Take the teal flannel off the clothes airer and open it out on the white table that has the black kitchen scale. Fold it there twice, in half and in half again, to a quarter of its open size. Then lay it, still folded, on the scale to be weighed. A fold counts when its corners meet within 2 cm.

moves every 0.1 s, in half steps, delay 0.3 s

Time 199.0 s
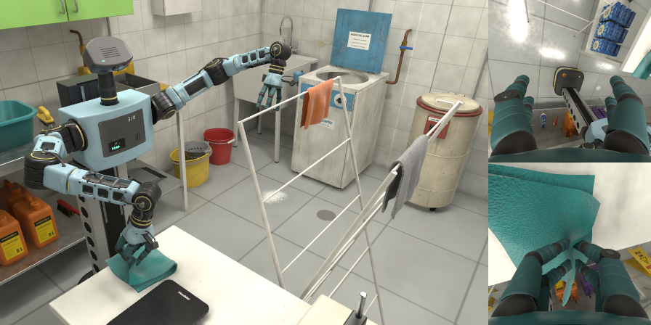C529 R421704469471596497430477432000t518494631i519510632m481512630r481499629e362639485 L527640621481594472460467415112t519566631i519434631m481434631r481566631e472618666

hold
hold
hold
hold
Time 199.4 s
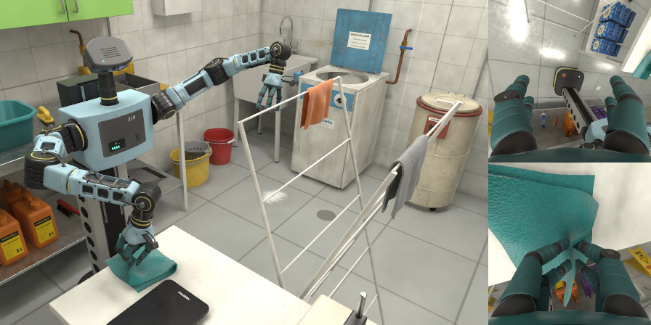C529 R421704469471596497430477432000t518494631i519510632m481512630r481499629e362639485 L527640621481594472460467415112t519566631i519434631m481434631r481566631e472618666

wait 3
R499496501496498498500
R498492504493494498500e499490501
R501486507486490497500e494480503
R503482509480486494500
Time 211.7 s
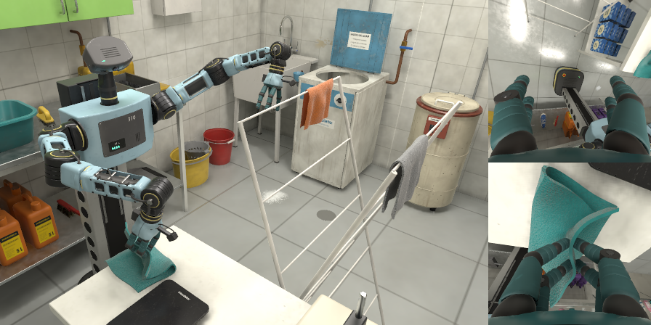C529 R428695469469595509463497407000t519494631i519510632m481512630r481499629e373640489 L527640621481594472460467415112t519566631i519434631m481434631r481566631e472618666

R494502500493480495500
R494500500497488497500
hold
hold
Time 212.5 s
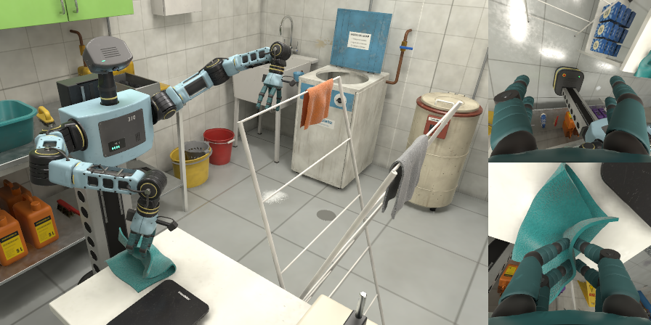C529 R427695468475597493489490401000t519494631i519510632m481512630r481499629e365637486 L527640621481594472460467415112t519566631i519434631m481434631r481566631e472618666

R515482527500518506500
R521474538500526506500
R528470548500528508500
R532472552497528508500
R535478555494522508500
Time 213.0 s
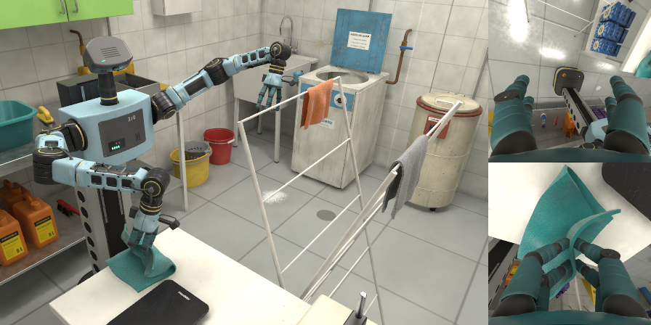C529 R429693472472596495481490402000t519494631i519510632m481512630r481499629e369636488 L527640621481594472460467415112t519566631i519434631m481434631r481566631e472618666

R535484555488518508500
R535490555486512508500e552490536
R536492554486510508500
R529494544488508505500
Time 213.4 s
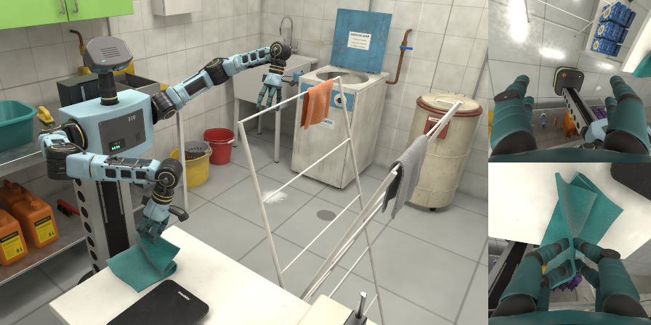C529 R434689479468595497469487406000t519494631i519510632m481512630r481499629e375636491 L527640621481594472460467415112t519566631i519434631m481434631r481566631e472618666

R521494532491506503500
hold
R501498507
R496500501500500500500
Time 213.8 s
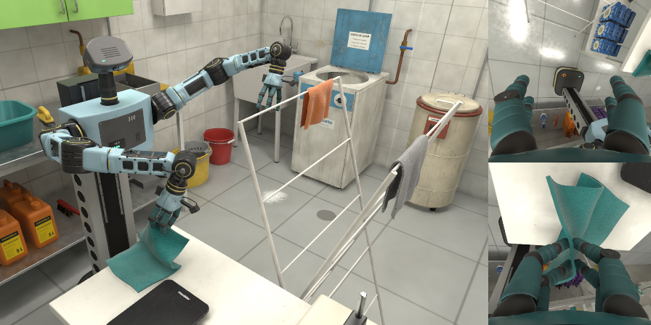C529 R441688488463593492464478409000t518494631i519510632m481512630r481499629e384634498 L527640621481594472460467415112t519566631i519434631m481434631r481566631e472618666

hold
R497500500
hold
hold
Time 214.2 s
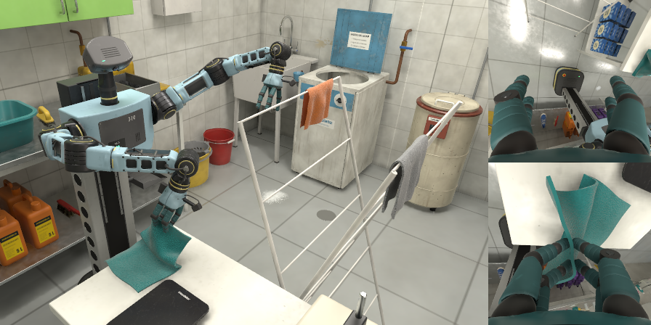C529 R441688489463593491464477410000t518494631i519510632m481512630r481499629e385634498 L527640621481594472460467415112t519566631i519434631m481434631r481566631e472618666

hold
hold
hold
hold
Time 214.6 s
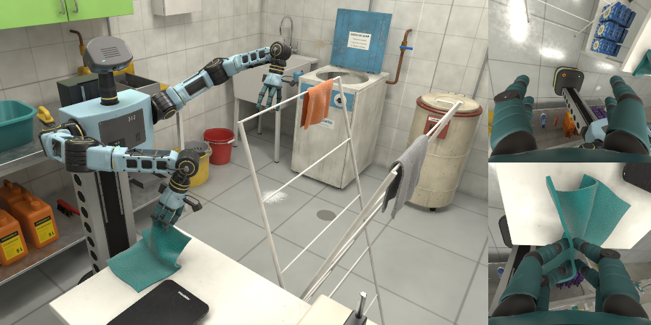C529 R441688489463592491464477410000t518494631i519510632m481512630r481499629e385634498 L527640621481594472460467415112t519566631i519434631m481434631r481566631e472618666

hold
hold
hold
hold
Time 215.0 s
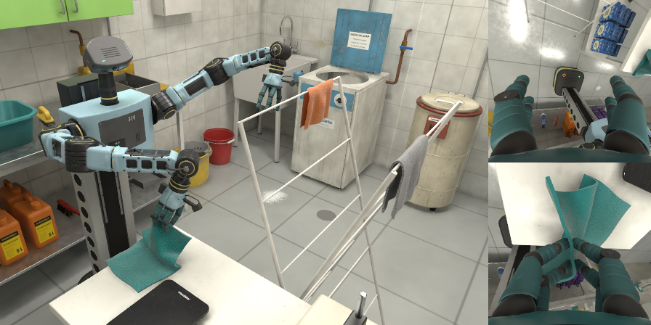C529 R441688489463592491464477410000t518494631i519510632m481512630r481499629e385634498 L527640621481594472460467415112t519566631i519434631m481434631r481566631e472618666

hold
R492500497494502500500
R488502492489502500500
R479506486480504499500
R474510481475506499500
R468512475466508499500
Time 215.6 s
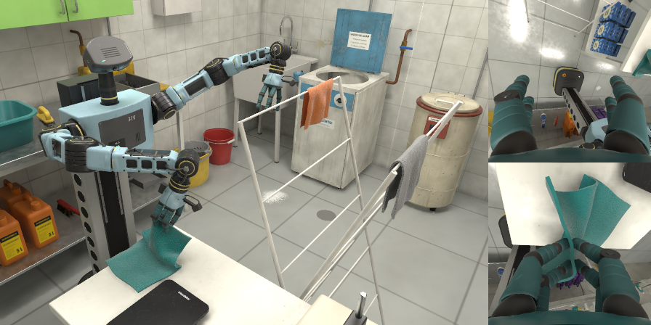C529 R441688489463592491464476410000t518494631i519510632m481512630r481499629e385634498 L527640621481594472460467415112t519566631i519434631m481434631r481566631e472618666

R466514472463510499500
R464516470465512497500
R462518470470512495500
R462520467476514495500
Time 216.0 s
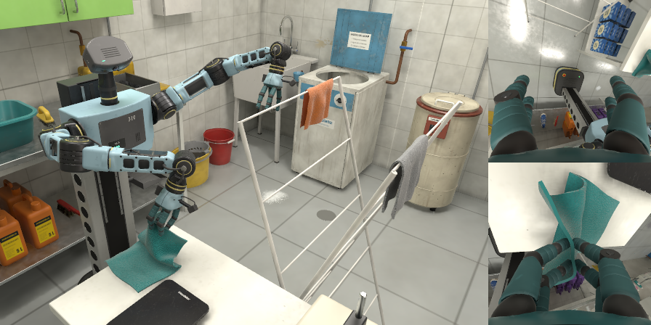C529 R438689486463591480461465415000t518494631i519510632m481512630r481499629e381633496 L527640621481594472460467415112t519566631i519434631m481434631r481566631e472618666

R462520467483514494500e475498485
R464520470487514495500
R468518475490512495500
R475516479490510495500
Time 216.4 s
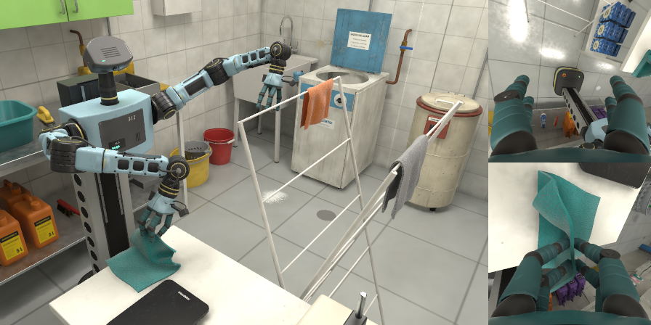C529 R432692480463586466454451426000t518494631i519510632m481512630r481499629e377632493 L527640621481594472460467415112t519566631i519434631m481434631r481566631e472618666

R479512484
R486506491496504498500
hold
hold
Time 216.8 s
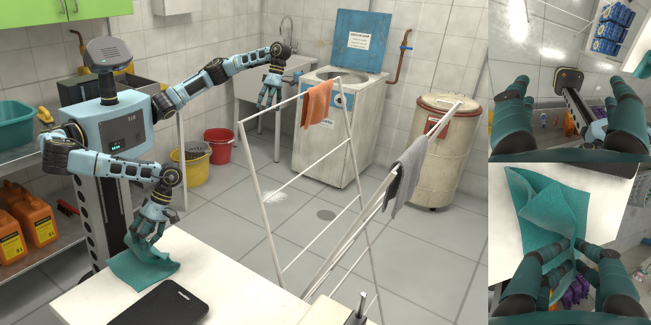C529 R427695476463585462448448433000t518494631i519510632m481512630r481499629e373632491 L527640621481594472460467415112t519566631i519434631m481434631r481566631e472618666

hold
hold
hold
hold
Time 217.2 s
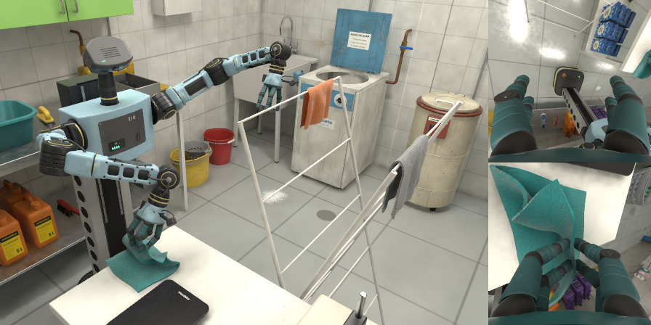C529 R426696475463584461446447435000t518494631i519510632m481512630r481499629e372632490 L527640621481594472460467415112t519566631i519434631m481434631r481566631e472618666

hold
hold
hold
hold
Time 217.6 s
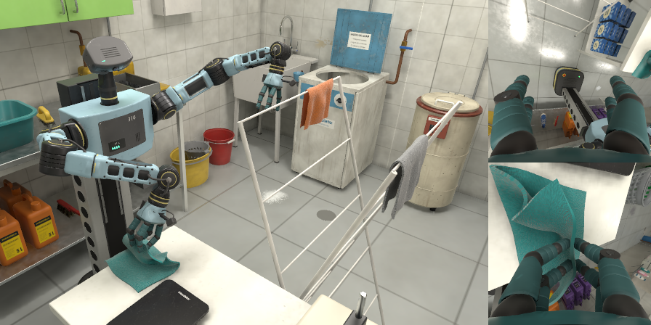C529 R426696475463584461446447435000t518494631i519510632m481512630r481499629e372632490 L527640621481594472460467415112t519566631i519434631m481434631r481566631e472618666

hold
R494500497503502497500
R493502495505502493500
R489504491509504489500
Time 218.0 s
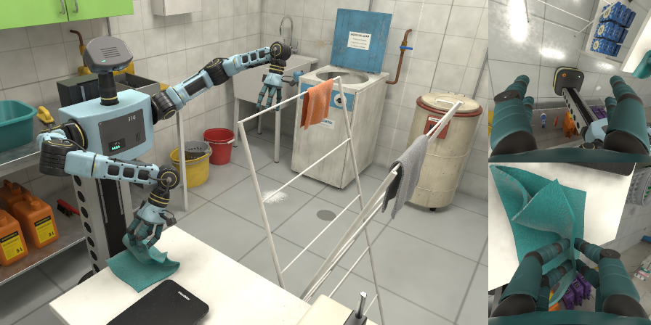C529 R426696475463584461446447435000t518494631i519510632m481512630r481499629e372632490 L527640621481594472460467415112t519566631i519434631m481434631r481566631e472618666

R485508490513504485500
R481508488516504482500
R479510486518506478500
R479510486518506478500
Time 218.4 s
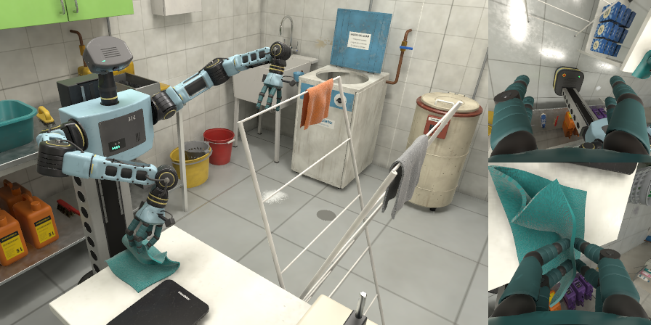C529 R426697474465586464444450434000t518494631i519510632m481512630r481499629e370633489 L527640621481594472460467415112t519566631i519434631m481434631r481566631e472618666

R482510487516506479500
R483508488513504485500
R489504491509504489500
R492502494506502495500
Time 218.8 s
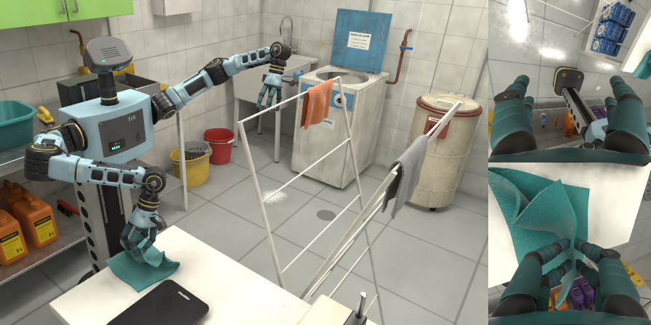C529 R423699472475593474437464431000t518494631i519510632m481512630r481499629e359634485 L527640621481594472460467415112t519566631i519434631m481434631r481566631e472618666

hold
R497500500501500499500
hold
hold
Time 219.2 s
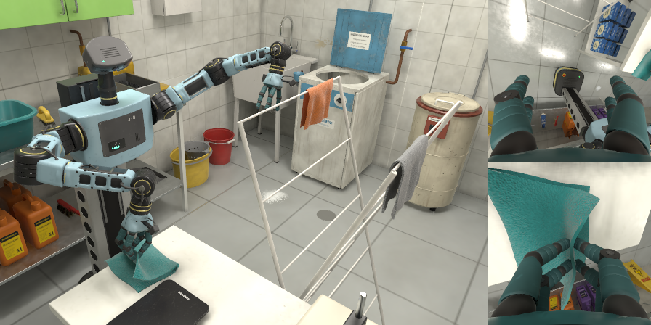C529 R421700470480596480433472431000t518494631i519510632m481512630r481499629e356635484 L527640621481594472460467415112t519566631i519434631m481434631r481566631e472618666

hold
hold
hold
hold
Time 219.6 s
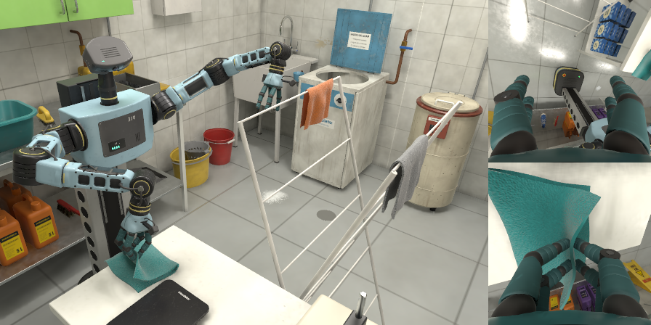C529 R421700470481596480433472431000t518494631i519510632m481512630r481499629e356636484 L527640621481594472460467415112t519566631i519434631m481434631r481566631e472618666

R497502500499500501500
R496504498497498503500
R494510497496496504500
R494514497494496505500
R493520495494496505500
R492522494496496504500
R490520493499496501500e500502500
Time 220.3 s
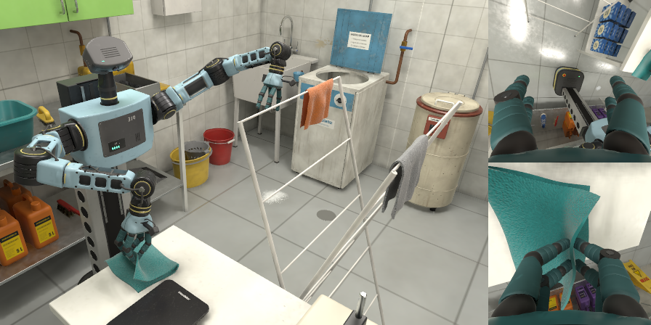C529 R421701470479595478435470430000t518494631i519510632m481512630r481499629e356636484 L527640621481594472460467415112t519566631i519434631m481434631r481566631e472618666

R489518491500498497500
R490512493
R492510494503500497500
hold
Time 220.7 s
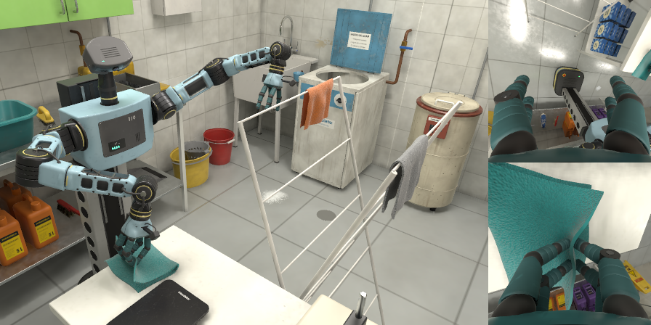C529 R420704469478594476437467430000t518494631i519510632m481512630r481499629e357637484 L527640621481594472460467415112t519566631i519434631m481434631r481566631e472618666

hold
hold
hold
R497498500501500499500
